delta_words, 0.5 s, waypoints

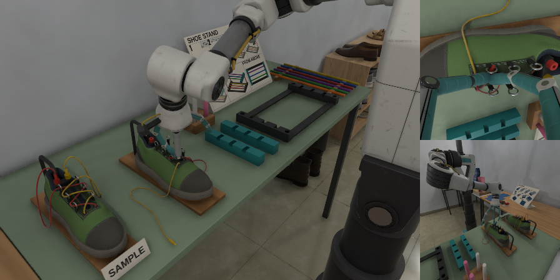R -85 504 713, -4 93 37, -20 -37 91, 69, tips 0 -5 199, 2 3 198, -99 57 192. Camera 1419, 0 54 84, 100 -1 0

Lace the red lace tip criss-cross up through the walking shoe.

R right 2 up 2 away 1 cw 1 close 1t500501499i501499500m500500500
